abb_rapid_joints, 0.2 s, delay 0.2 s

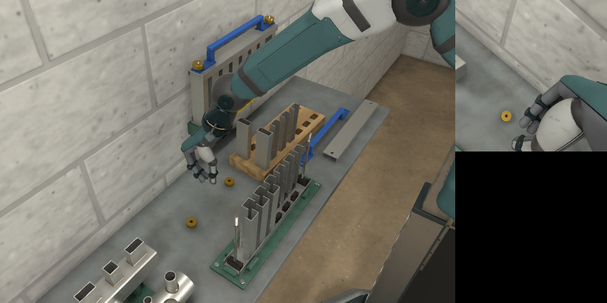R joints 70 46 90 25 20, 286 -557 192, 11 31 -94, 5 -95 -31, 12, tips 15 23 125, 20 50 123, 5 50 122. Torso joints 803. Base. Camera 765 -145 844, -60 -43 -67, -59 81 0
MoveAbsJ [70.4,45.6,89.6,24.7,19.9], vmax, fine, tool0;
g_MoveTo 11.7;
Set_thumb [15.1,23.1,124.6];
Set_index [20.5,49.7,123.2];
Set_middle [4.8,49.9,122.1];
Set_torso [802.9];
Set_base [0.0,0.0,0.0];

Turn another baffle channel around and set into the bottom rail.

MoveAbsJ [70.5,45.5,89.7,24.7,19.8], vmax, fine, tool0;
Set_thumb [15.0,23.3,124.6];
Set_middle [4.8,49.8,122.1];
Set_base [-110.8,0.0,0.0];
